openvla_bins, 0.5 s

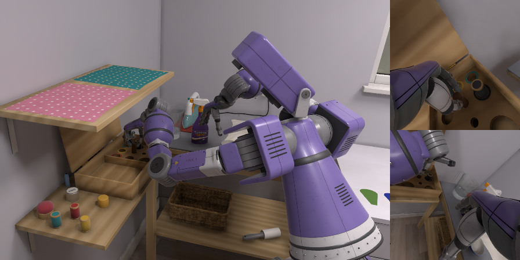R 62 -9 1275, -6 92 40, -58 -35 73, 96, tips 15 -12 123, 21 106 124, 4 106 125, -13 107 122. L -262 59 1376, -12 90 41, 95 22 -20, 13, tips 15 -32 124, 24 -61 125, 7 -60 125, -10 -43 55. Base. Camera 676, 6 -92 -40

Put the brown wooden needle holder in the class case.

128 128 128 128 128 128 255 128 128 128 128 128 128 128 128 128 128 128 128 128 132 130 128 128 128 1 128 132 129 128 126 129 128 126 129 128 128 128 128 128 128
